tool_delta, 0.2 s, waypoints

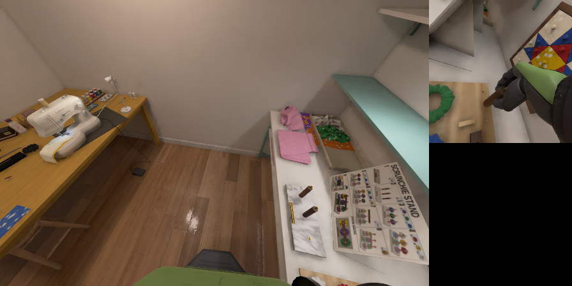R 740 721 -146, 0 100 0, 71 0 71, 18, tips 15 28 124, 24 62 126, 6 61 125, -10 41 60. Base. Head 5 48. Camera 1591, 0 74 67, 100 0 0

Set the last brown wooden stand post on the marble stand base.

R500500478500500500485t501510498i499495499m500499500r500500499 B500500500 E500501
